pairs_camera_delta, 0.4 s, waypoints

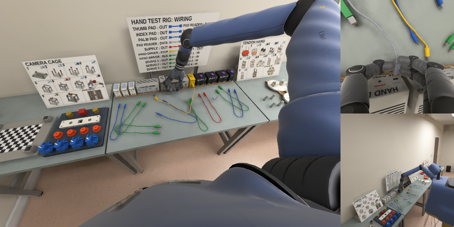R 9 -173 859, -27 67 69, -94 -2 -35, 5, tips 0 -16 158, 15 8 161, -15 15 160. Base. Head -12 52. Camera 616, 0 -61 -79

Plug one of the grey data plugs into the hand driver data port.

position x=+1 y=-1 z=-1 rotation rx=-2.8 ry=-8.1 rz=+6.8 grip=-5 thumb thumb_x=+0 thumb_y=+8 thumb_z=-4 index index_x=+0 index_y=-8 index_z=-4 middle middle_x=+0 middle_y=-7 middle_z=-4 | base forward=+0 left=+0 turn_left=+0.0
